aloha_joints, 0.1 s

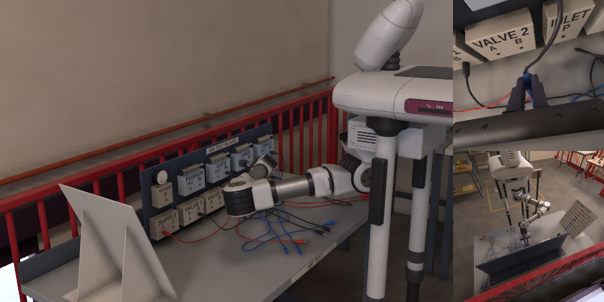R joints -53 83 98 125 139 76 -77, 765 -76 75, 64 -2 -77, -2 -100 1, 12. Torso joints 655. Base. Camera -361 1349 824, 61 -74 -29, -78 -62 -4
[-0.920, 1.446, 1.706, 2.184, 2.428, 1.335, -1.351, 0.11, 0.655, 0.000, 0.000, 0.000]

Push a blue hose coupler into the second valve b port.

[-0.880, 1.449, 1.715, 2.109, 2.432, 1.326, -1.363, 0.00, 0.655, 0.000, 0.000, 0.000]
